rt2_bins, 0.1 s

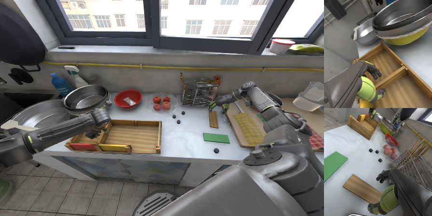R 399 -595 68, 0 1 -100, 63 78 1, 69, tips 15 4 124, 23 89 125, 6 89 125, -10 40 66, -22 39 60. L 550 134 64, 7 -12 -99, -51 -86 6, 34, tips 15 -22 125, 24 -71 126, 6 -71 125, -10 -40 67, -21 -39 59. Base. Head -25 45. Camera 97 -37 613, 64 -30 -71, -42 -91 0

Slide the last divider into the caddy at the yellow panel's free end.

0 128 128 128 128 128 128 71 128 128 128 128 128 128 128 128 128 128 128 128 128 128 128 128 126 137 127 130 122 163 128 128 128 128 128 128 128 128 128 128 128 128 128 128 128 128 128 128 128 128
